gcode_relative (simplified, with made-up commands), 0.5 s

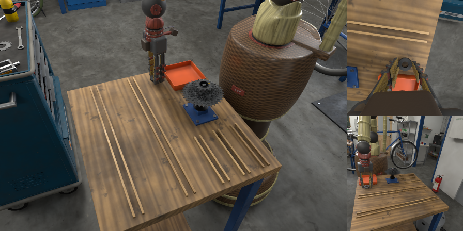R 440 -247 38, 1 0 -100, -19 -98 0, 41. Base. Camera 1000 391 668, -51 -48 -71, -71 71 3

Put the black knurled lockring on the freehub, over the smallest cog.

G91 G1 X-0.3 Y35.7 Z80.6 A-0.4 B0.1 C39.2 S31.5
